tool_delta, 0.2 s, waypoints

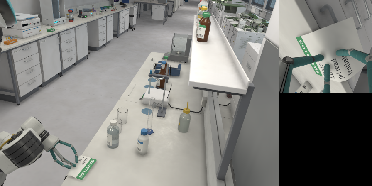R -281 883 882, 70 71 -11, -21 35 91, 30, tips 0 -11 199, 31 18 199, -12 12 198. Base. Camera 890, 3 45 89, 100 -7 0

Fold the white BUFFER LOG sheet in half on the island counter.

R498503501497499497499i500499500m503501498 B500500500
